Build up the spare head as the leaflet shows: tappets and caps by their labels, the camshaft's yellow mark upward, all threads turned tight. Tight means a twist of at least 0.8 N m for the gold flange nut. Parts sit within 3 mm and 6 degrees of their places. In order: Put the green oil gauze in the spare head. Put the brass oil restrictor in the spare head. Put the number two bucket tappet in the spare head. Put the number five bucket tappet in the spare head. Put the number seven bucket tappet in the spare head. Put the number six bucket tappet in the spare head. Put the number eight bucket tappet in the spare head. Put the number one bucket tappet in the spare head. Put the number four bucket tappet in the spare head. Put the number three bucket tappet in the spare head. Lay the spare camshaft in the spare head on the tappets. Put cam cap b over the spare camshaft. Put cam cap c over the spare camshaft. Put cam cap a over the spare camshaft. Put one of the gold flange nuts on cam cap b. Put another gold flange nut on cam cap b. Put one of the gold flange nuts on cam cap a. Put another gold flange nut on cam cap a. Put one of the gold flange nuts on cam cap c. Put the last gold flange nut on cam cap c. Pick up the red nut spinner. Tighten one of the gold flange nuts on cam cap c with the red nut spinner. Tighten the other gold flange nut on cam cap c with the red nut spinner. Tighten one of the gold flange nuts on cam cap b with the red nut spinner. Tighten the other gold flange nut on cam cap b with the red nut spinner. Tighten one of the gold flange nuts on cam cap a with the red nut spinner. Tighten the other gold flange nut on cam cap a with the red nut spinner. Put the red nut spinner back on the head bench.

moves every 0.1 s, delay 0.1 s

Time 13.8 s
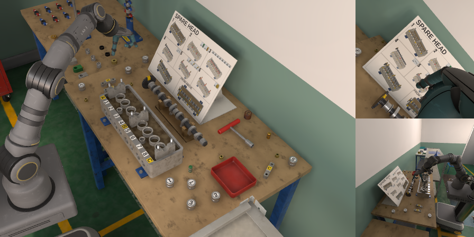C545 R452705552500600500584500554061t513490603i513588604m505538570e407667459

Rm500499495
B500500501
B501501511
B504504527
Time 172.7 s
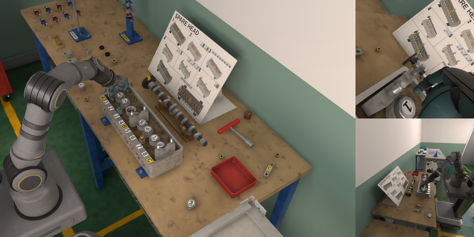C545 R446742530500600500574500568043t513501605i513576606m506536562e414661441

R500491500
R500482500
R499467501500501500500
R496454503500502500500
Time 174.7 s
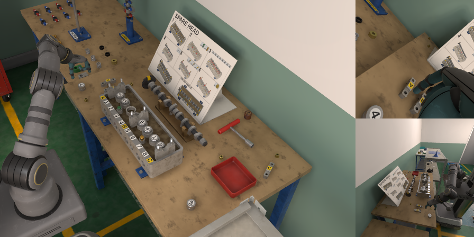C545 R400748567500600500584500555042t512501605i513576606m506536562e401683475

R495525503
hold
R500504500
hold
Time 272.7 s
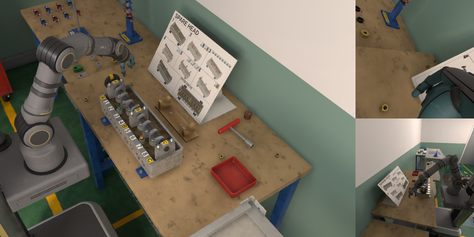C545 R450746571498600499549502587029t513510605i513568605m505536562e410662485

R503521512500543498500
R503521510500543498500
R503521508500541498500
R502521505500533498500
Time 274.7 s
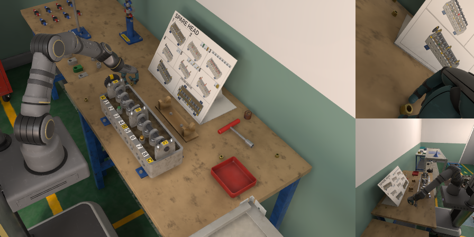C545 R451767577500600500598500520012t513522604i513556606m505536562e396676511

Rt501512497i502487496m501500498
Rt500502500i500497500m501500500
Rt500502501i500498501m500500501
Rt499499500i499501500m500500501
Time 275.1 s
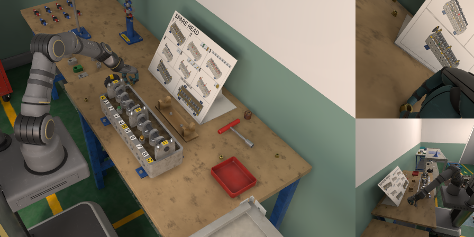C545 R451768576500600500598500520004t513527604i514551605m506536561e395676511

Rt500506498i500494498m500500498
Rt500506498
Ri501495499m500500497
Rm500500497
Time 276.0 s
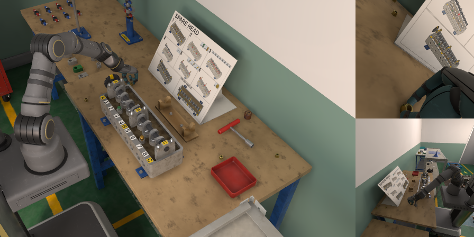C545 R451768576500600500598500520003t513528604i514550605m506537556e395676511

Rt501509498i501491497m500500498
Rm500500498
R501497500m500501498
R501490499t501509497
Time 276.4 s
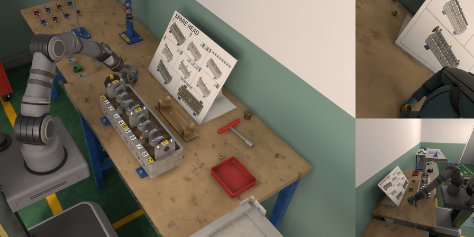C545 R451767576500600500598500520002t513528604i513549605m506537555e395676511

R501481498500502500500
R504467489500506500500
R506457479500511500500
R511450466500515500500
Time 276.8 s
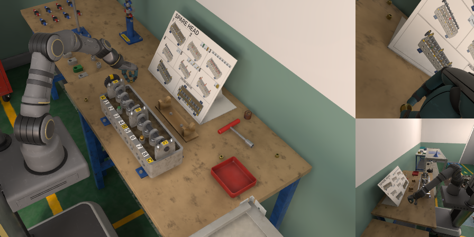C545 R452759574500600500599500516002t513529604i513549605m506538553e395672508

R513450456500518500500
R516452448500519501500
R517455443500520501500
R518458440499520501500
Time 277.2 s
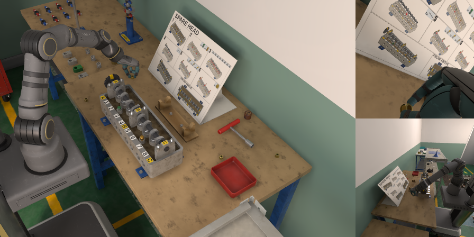C545 R456744560500600501600500496002t513529604i513549605m506538553e394663496

R519460438499520500500
R519463436499520500500
R520465435499520500500
R520467434499520500500
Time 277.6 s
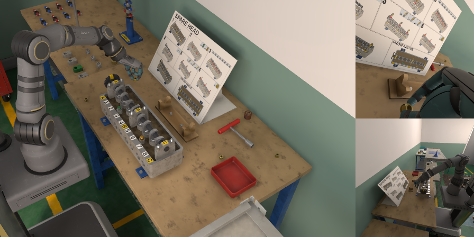C545 R461733543500600501598500478002t513529604i513549605m506538553e393658487

R521470433499520500500
R521473432499520500500
R521478431500520501500
R521488432500519500500
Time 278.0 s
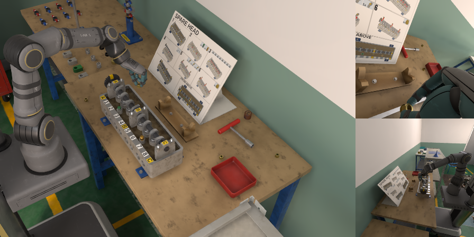C545 R467723519500600501589500455002t513529604i513549605m506538553e392654472

R519499436499518500500
R514512453499514500500
R509520471499510500500
R504518487
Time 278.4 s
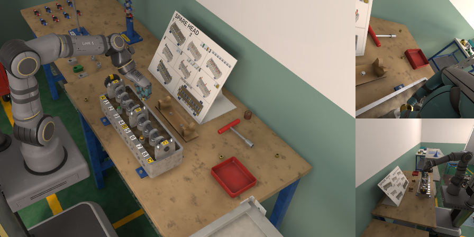C545 R471724503500600500581500442002t513529604i513549605m506538553e392654467

hold
hold
hold
hold
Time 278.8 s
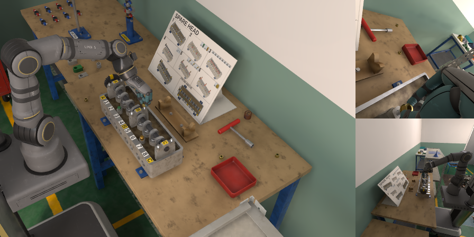C545 R472727501500600500579500439002t513529604i513549605m506538553e392654468

R501500500
hold
hold
R501500501
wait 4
R500503500
R500505500
R500507500
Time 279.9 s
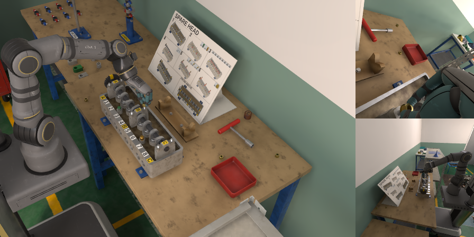C545 R472728502500600500579500439002t513529604i513549605m506538553e392654468

R500507500
hold
hold
hold
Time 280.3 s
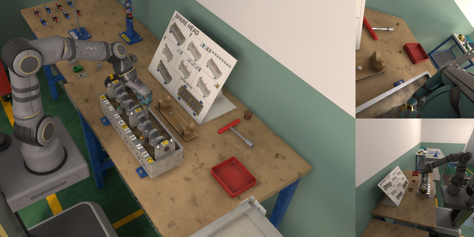C545 R472730502500600500579500439002t513529604i513549605m506538553e393654469

hold
Rt501504499i501495499
Rt500499500i500499500
Ri500501500
Rt500498500i500501500
Rt500498500i500502500
Rt500497500i500503500
Rt500491500i500510499m500500502
Rt500486501i499515500m500497504
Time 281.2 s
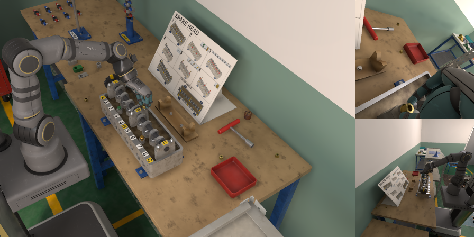C545 R472730502500600500579500439008t513525604i513553605m506538553e393654469

Rt500487500m500498506
Rt500491500i500508500m499499506
Rm499501505
hold
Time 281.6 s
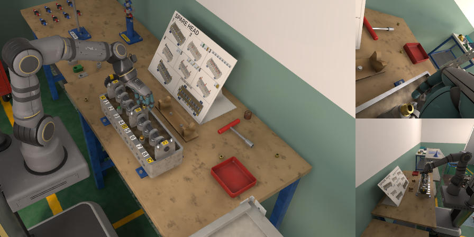C545 R472730502500600500579500439027t512511604i513567605m505536560e393654469

Ri500501500m500501502
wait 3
R501495500
R501487500
R495476504500497500500
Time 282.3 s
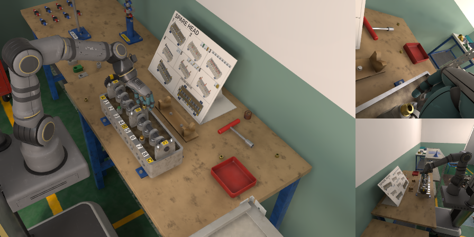C545 R472730502500600500579500439029t512511604i513568605m505537562e393654469

R484467511500493500500
R470465521500489500500
R457471530500485500500
R447480536500484500500
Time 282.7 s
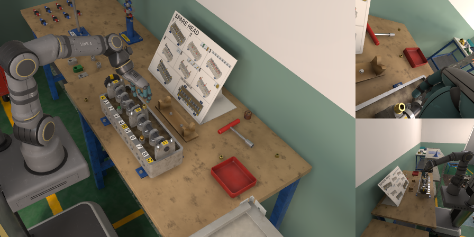C545 R468721505500600500583500444029t513511604i513568605m505537562e390654464

R442489540500483501500
R440496541500483501500
R439503542500483501500
R440509542500483501500
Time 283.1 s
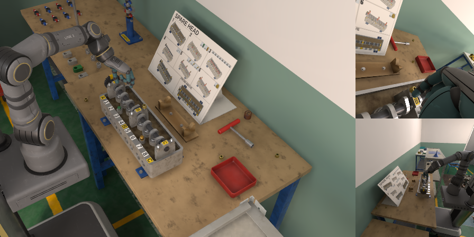C545 R449716519501600500592499462029t513511604i513568605m505537562e387654458

R440515541500483501500
R441520540500483501500
R443526539500483501500
R445532538500482501500
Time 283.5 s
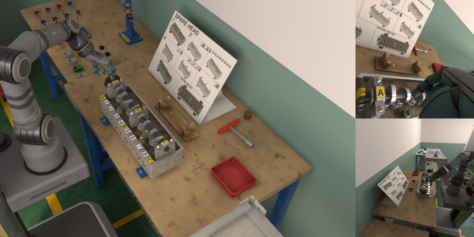C545 R430721532500600500598500479029t513511604i513568605m505537562e387653462

R449538536500482501500
R453545532501482501500
R458552528501483500500
R466559523501483500500
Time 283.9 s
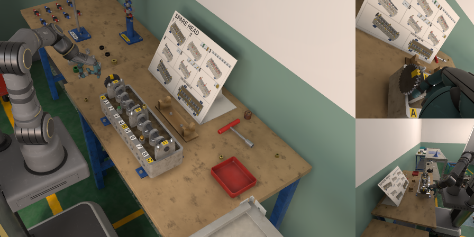C545 R416731543500600499600500496029t513511604i513568605m505537562e386654469

R474564518500483501500
R483561511500485501500e492509535
R490552506500488501500
R496537502501492501500
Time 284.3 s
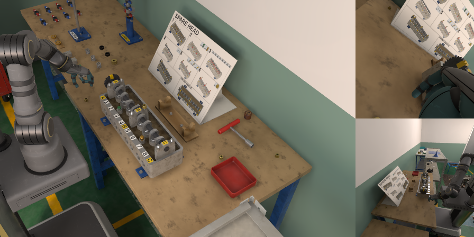C545 R406750550500600499599500514029t513511604i513568605m505537562e385656481

R499521500
hold
hold
hold
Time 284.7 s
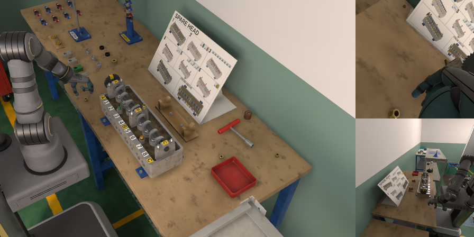C545 R405760550500600500598500521029t513511604i513568605m505537562e383658486

hold
R502508500500502500500t500503500i500497500
R503517500500503500500t500509500i500491500
R503523500500503500500t500512500i500488500
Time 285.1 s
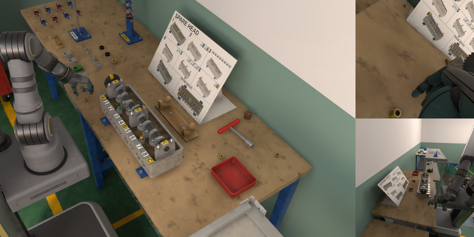C545 R405761550500600500598500520028t513512604i513567605m505537562e383658486

R502522500t500501500i500499500
R501515500t500505499i500496499m500500499
R501508499500501500500t500501500i500497500m500499500
Rt500503500i500496500m500499500
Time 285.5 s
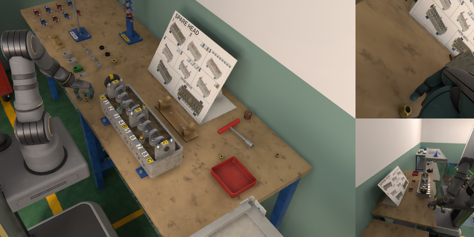C545 R405767551500600500598500518015t513520604i513559605m505537562e382660492

Rt500502501i500497501m500500501
Ri500499500
Rt500504499i500496499m500501500
Rt500502500i500497500
Rt500505500i500496500
